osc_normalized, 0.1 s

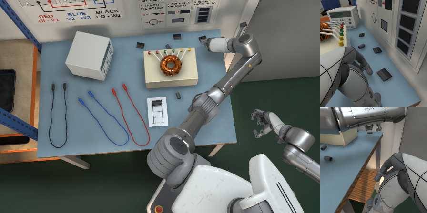R 458 19 32, -34 47 -82, 81 58 0, 27, tips 15 21 122, 17 81 123, 7 47 80, -11 43 71. L 728 370 38, 39 29 -87, 57 -82 -1, 28, tips 15 -20 123, 17 -81 124, 7 -47 80, -11 -43 71. Base. Camera -28 172 1382, 25 17 -95, 52 -85 -2

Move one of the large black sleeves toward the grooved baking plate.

[-0.003, 0.001, 0.001, 0.000, 0.000, 0.000, 0.49, 0.000, 0.000, 0.000, 0.000, 0.000, 0.000, 0.000, 0.000, 0.000, 0.000, 0.000, 0.000, -0.010, 0.054, 0.005, 0.031, -0.052, 0.053, 0.46, 0.000, 0.000, 0.000, 0.000, 0.000, 0.000, 0.000, 0.000, 0.000, 0.000, 0.000, 0.000, 0.000, 0.000, 0.000]
